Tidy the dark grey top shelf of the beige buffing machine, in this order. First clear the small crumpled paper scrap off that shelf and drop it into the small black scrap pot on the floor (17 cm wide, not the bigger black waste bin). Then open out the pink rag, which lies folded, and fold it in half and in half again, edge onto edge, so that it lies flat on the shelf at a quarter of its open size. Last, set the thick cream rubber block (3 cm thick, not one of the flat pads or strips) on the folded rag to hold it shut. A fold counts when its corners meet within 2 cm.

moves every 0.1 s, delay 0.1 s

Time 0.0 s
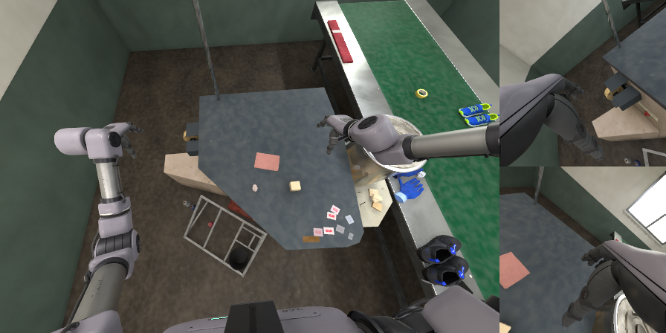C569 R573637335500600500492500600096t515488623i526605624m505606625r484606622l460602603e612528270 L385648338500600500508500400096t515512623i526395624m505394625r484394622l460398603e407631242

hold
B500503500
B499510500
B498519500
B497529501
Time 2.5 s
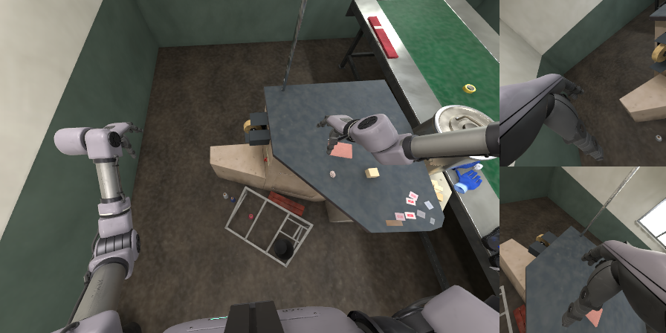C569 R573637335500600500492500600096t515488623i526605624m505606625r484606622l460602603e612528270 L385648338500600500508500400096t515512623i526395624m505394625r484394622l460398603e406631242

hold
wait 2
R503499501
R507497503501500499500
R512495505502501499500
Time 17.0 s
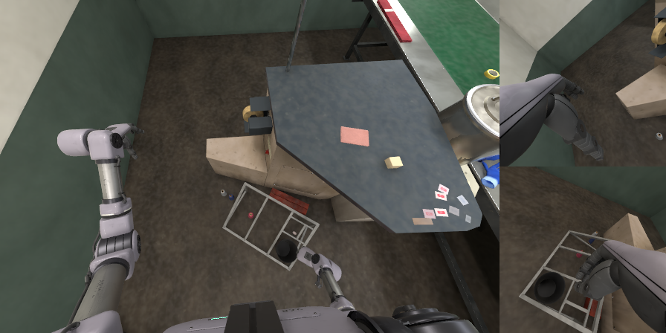C569 R576768216519597486419524554004t515538624i521557625m505556625r488557622l470558609e575642179 L385649338500600500508500400096t515512623i526395624m505394625r484394622l460398603e407632241

R500519501e500520499 L500520500e500521500
R500521500e500521500 L500521500e500521500
R500521500e500520500 L500520500e500521500
R500521500e500521500 L500521500e500521500
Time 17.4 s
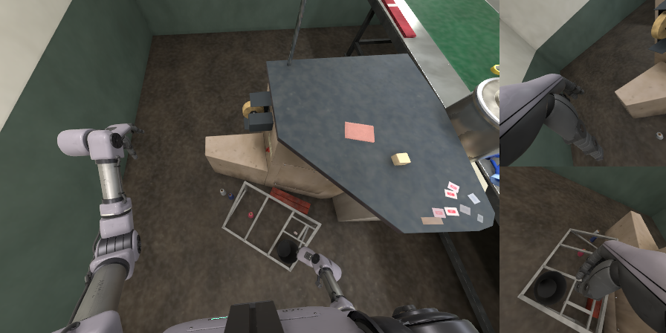C569 R576768216519597486419524554004t515538624i521557625m505556625r488557622l470558609e575642179 L385649338500600500508500400096t515512623i526395624m505394625r484394622l460398603e407632241

R500520500e500520499 L500520500e500521500
R500521500e500520500 L500521500e500521500
R500520500e500521499 L500520500e500521500
R500519500e500520499 L500520500e500520500
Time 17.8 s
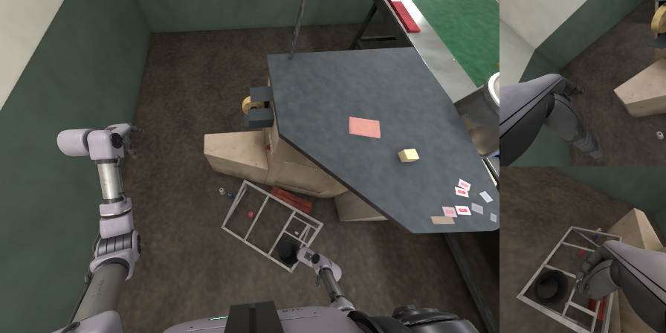C569 R576768216519597486419524554004t515538624i521557625m505556625r488557622l470558609e575642179 L385649338500600500508500400096t515512623i526395624m505394625r484394622l460398603e407632241

R500520500e500520500 L500520500e500520500
R500520500e500520500 L500520500e500520500
R500521500e500521501 L500521500e500521500
R500520500e500520499 L500520500e500521500
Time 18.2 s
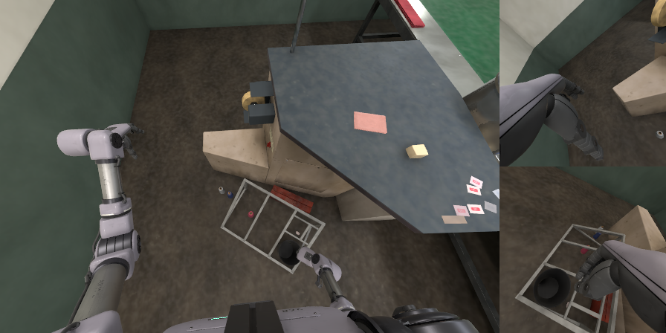C569 R576767216519597486419524554004t515538624i521557625m505556625r488557622l470558609e575642179 L385649338500600500508500400096t515512623i526395624m505394625r484394622l460398603e407632241

R500521500e500521500 L500521500e500521500
R500521500e500521500 L500520500e500521500
R500521500e500521500 L500521500e500521500
R500520500e500520499 L500520500e500521500
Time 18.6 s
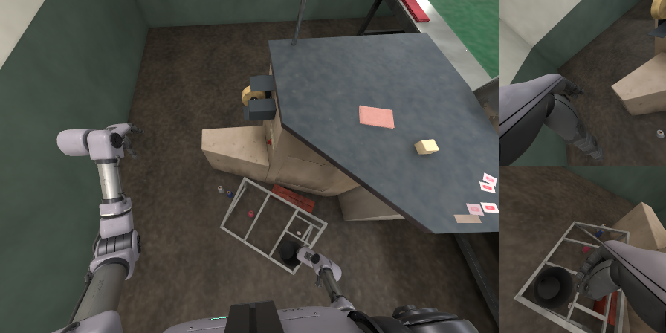C569 R576767216519597486419524554004t515538624i521557625m505556625r488557622l470558609e575642179 L385649338500600500508500400096t515512623i526395624m505394625r484394622l460398603e407632241

R500519499e501520497 L500519500e500521500
R500516500e501518494 L500516500e499520501
R500511500e501513495 L500511500e499515501
R500507500e501508498 L500507500e500509501
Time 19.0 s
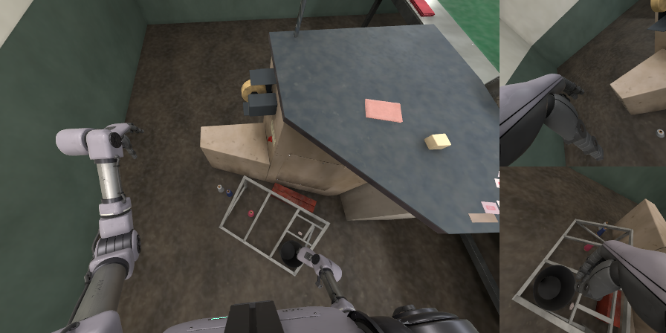C569 R576766216519597486419524554004t515538624i521557625m505556625r488557622l470558609e576641177 L385648338500600500508500400096t515512623i526395624m505394625r484394622l460398603e407631242

R500504500 L500504500
hold
hold
hold
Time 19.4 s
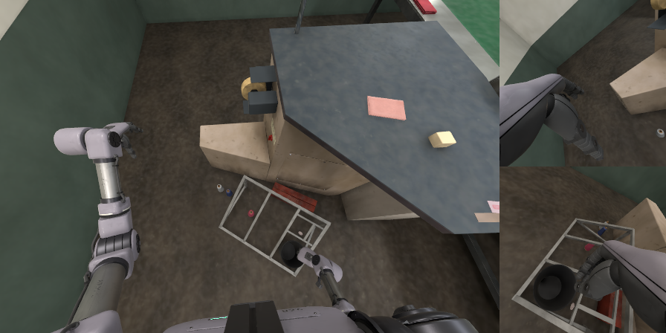C569 R576766216519597486419524554004t515538624i521557625m505556625r488557622l470558609e576641177 L385648338500600500508500400096t515512623i526395624m505394625r484394622l460398603e407631242

B499499501
B496494507
B491485516
B485474527
B480465536
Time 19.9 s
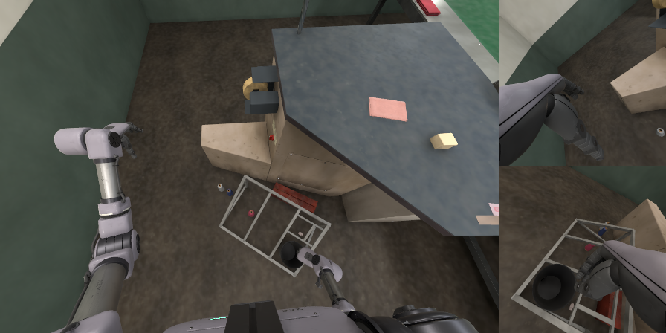C569 R575766216519597486419523554004t515538624i521557625m505556625r488557622l470558609e578641177 L385647338500600500508500400096t515512623i526395624m505394625r484394622l460398603e408631239

B475457545
B472450551
B470446556
B468443559
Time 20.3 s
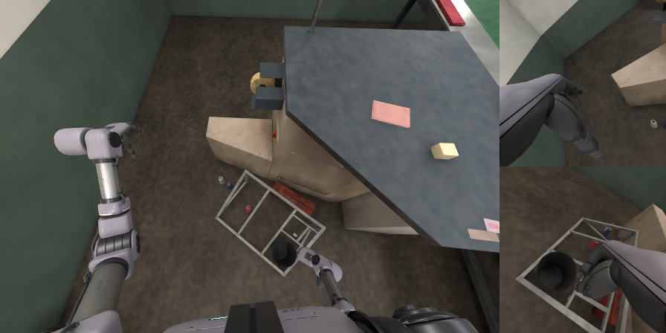C569 R576766216519597486419524554004t515538624i521557625m505556625r488557622l470558609e576641177 L385648338500600500508500400096t515512623i526395624m505394625r484394622l460398603e407631242

B468442560
B469443559
B470446556
B472450551
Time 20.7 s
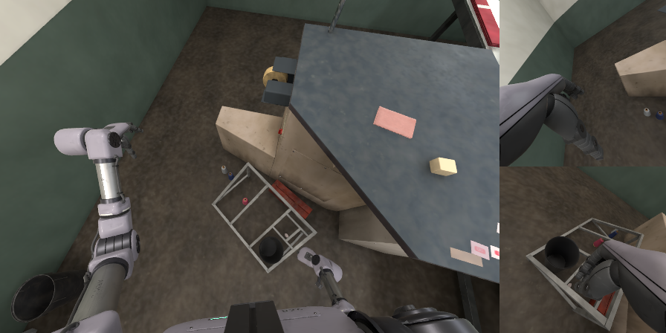C569 R576766215519597486419524554004t515538624i521557625m505556625r488557622l470558609e576641177 L385648337500600500508500400096t515512623i526395624m505394625r484394622l460398603e406631242

B474455547
B479463539
B484472530
B489481520
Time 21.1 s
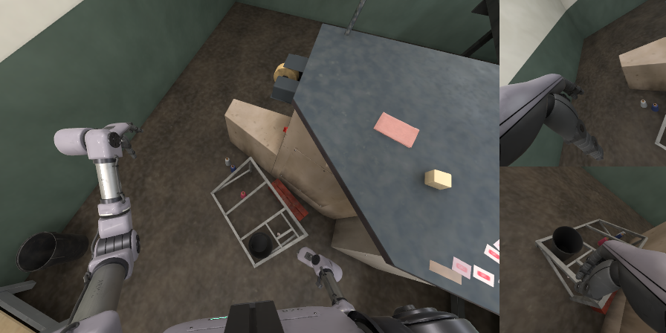C569 R576766215519597486419524554004t515538624i521557625m505556625r488557622l470558609e575641177 L386648337501600500508500400096t515512623i526395624m505394625r484394622l460398603e406631242

B494491510
hold
hold
hold
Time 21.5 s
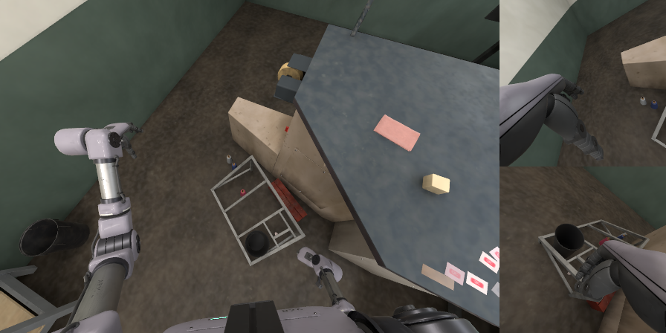C569 R576766215519597486419524554004t515538624i521557625m505556625r488557622l470558609e575641177 L385648337500600500508500400096t515512623i526395624m505394625r484394622l460398603e406631242

hold
hold
hold
hold
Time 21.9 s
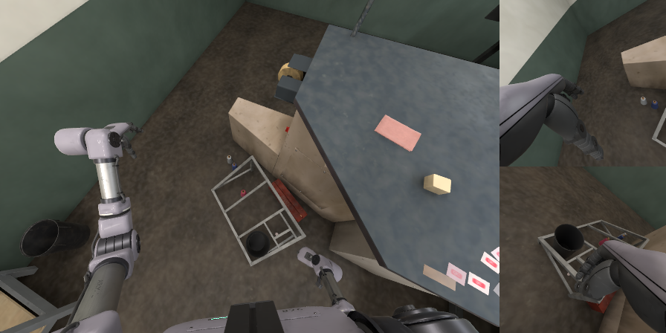C569 R576766216519597486419524554004t515538624i521557625m505556625r488557622l470558609e575641177 L385648337500600500508500400096t515512623i526395624m505394625r484394622l460398603e407631242

hold
hold
hold
R503500499500501499500
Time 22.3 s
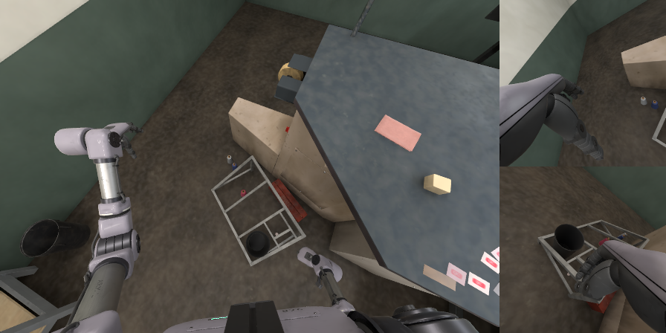C569 R576766216519597486419524554004t515538624i521557625m505556625r488557622l470558609e576641177 L385648338500600500508500400096t515512623i526395624m505394625r484394622l460398603e407631242

R510501497500503496500
R518502495500506493500
R526502494501509491500
R531500493502511489500
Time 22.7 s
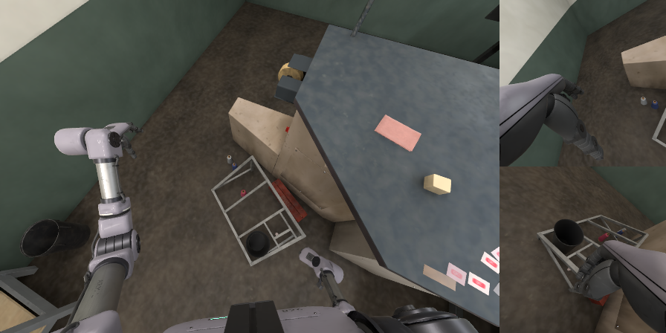C569 R580766215524596485423528557004t515538624i521557625m505556625r488557622l470558609e576641176 L385648338500600500508500400096t515512623i526395624m505394625r484394622l460398603e407631242

R535497494504513487500
R536495497508514487500
R533491499511513489500
R528487502514511493500
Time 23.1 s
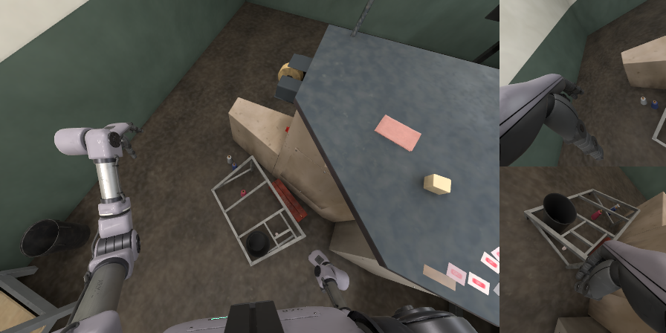C569 R595765212537592485441536572004t515538624i521557625m505556625r488557622l470558609e577639173 L385648338500600500508500400096t515512623i526395624m505394625r484394622l460398603e407631242

R519485504515509497500
R510484505516507501500
R498483504516504506500
R487483502514501512500
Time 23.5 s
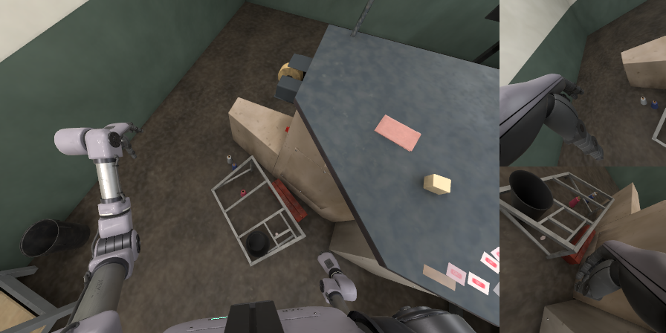C569 R604758214540592498454522586004t515538624i521557625m505556625r488557622l470558609e579635167 L385648338500600500508500400096t515512623i526395624m505394625r484394622l460398603e406631242

R476484497511498517500
R472484493509497518500
R470486490505497519500
R470488486502497519500
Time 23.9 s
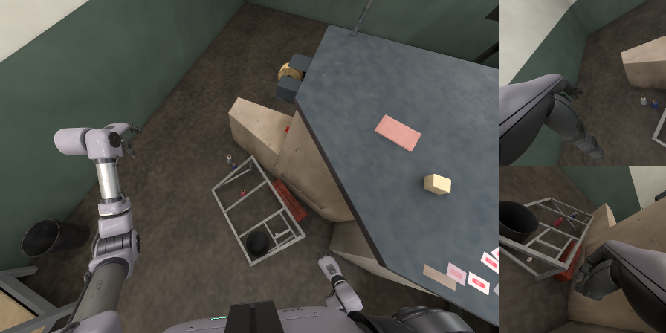C569 R595751214520597515452497588004t515537624i521557625m505556625r488557622l470558609e579632163 L385648338500600500508500400096t515512623i526395624m505394625r484394622l460398603e407631242

R474490486500497516500
R479491487499497514500
R485494490499498510500
R493497495499498505500
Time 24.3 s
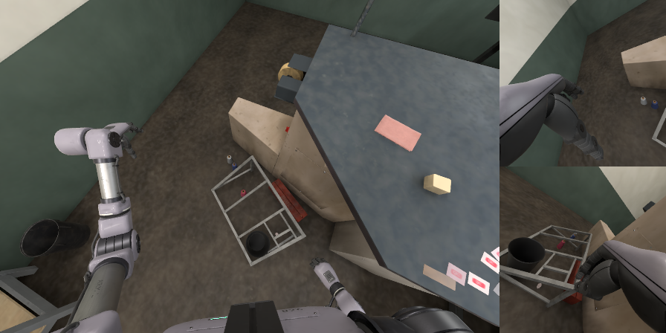C569 R582747209496599516451484586004t515537624i521557625m505556625r488557622l470558609e580630160 L385648338500600500508500400096t515512623i526395624m505394625r484394622l460398603e407631242

hold
R500500500
hold
hold
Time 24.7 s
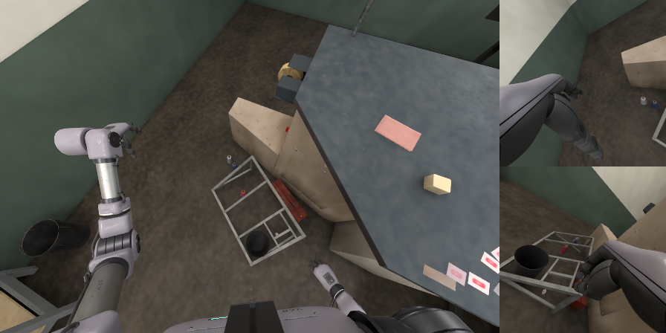C569 R580746207491599515450483585004t515537624i521557625m505556625r488557622l470558609e580629160 L385648338500600500508500400096t515512623i526395624m505394625r484394622l460398603e407631242

R500501500
R500503501 L500502500
R500506501e500506500 L500506500e500506500
R500509500e501509498 L500510500e500511500
R500512499e501512498 L500512500e500514501
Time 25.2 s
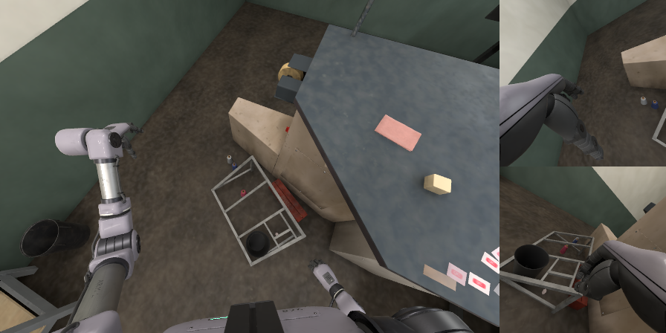C569 R580747207491598515450483585004t515537624i521557625m505556625r488557622l470558609e580630161 L385648338500600500508500400096t515512623i526395624m505394625r484394622l460398603e407631241

R500515499e500515499 L500515500e500515500
R500519501e500519500 L500519500e500519500
R500521501e500521501 L500521500e500521500
R500524500e499524503 L500524500e501522499
